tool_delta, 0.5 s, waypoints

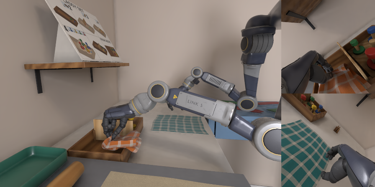R 211 260 948, 0 100 0, -100 0 7, 45, tips 15 17 124, 23 77 125, 6 77 125, -10 40 66, -22 40 59. L -115 238 548, -35 93 6, 92 36 -18, 0, tips 13 -34 125, 23 -47 125, 8 -49 127, -10 -43 56, -22 -42 51. Base. Camera 1114, -1 17 99, 100 3 0

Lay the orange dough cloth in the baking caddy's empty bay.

R500500500500500500501t500500500i501500500m500500500r500500500l500500500 L500468537509500499501t503479493i498508497m497511494r500500500l501501501 B500500500
